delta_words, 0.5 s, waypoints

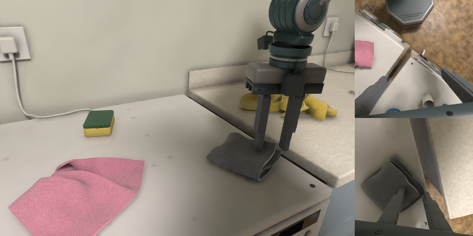R 199 270 453, 0 100 0, 100 0 6, 44. L -310 19 61, 0 100 0, -30 0 -95, 128. Camera 307, 0 42 91, 100 -1 0

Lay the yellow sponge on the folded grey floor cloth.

R right 43 up 1 away 3 close 1 L right 0 tipaway 0
